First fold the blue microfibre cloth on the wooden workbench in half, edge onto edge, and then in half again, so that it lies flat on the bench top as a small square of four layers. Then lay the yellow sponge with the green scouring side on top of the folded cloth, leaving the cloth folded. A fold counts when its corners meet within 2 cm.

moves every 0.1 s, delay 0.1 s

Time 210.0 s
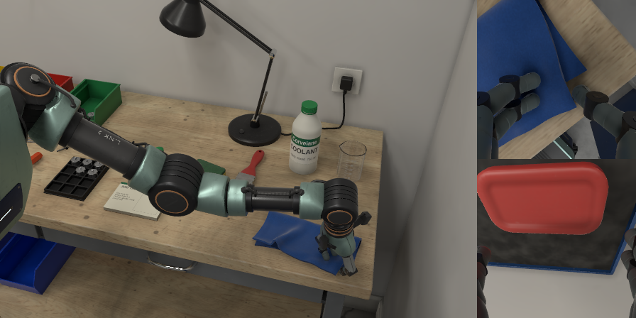C537 R517670286529593477527515595126t500425646i512574647m488574647e437663314 L558715437514597521547513413027t500522646i512479647m488478647e471658434

L496503503500505502500t500495500i500505500m500506500
L496502502500505502500t500495500i500505500m500506500
L495502502501506501500t500495500i500505500m500505500
L495503502501507501500t500495500i500505500m500505500
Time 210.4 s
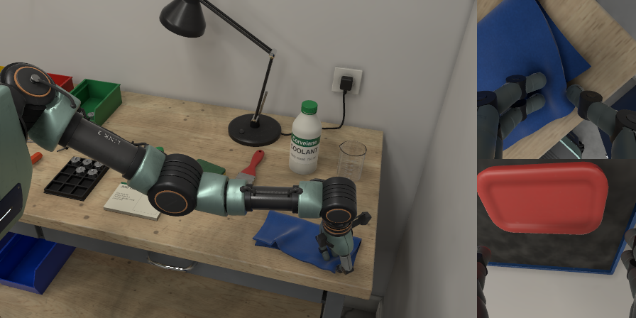C537 R517670286529593477527515595126t500425646i512574647m488574647e437663314 L557715438514597521540515409015t500516645i512484647m488483646e470659435

L496502502501508502500t500495500i500505500m500505500
L496502502501509503500t500495500i500505500m500505500
L496502502501511503500t500495500i500506500
L496503502501513503500t500495500i500506500m500504501
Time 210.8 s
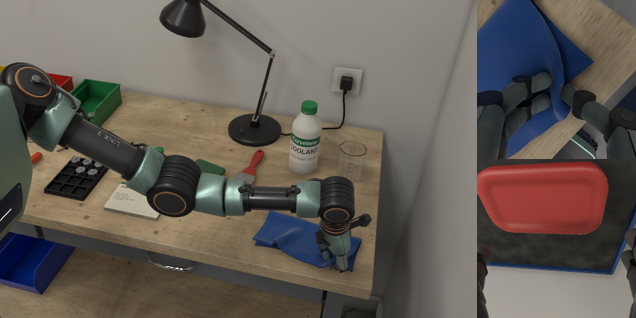C537 R517670286529593477527515595126t500425646i512574647m488574647e437663314 L557716439513597521526517405005t500511646i512489647m488489646e470660436

L496502501501512503500t500495500i500506500m500503501
L496502501501510502500t500495500i500507499m500503501
L497503500501507501500t500494499i500507499m500504500
Lt500498499i500508499m500505500
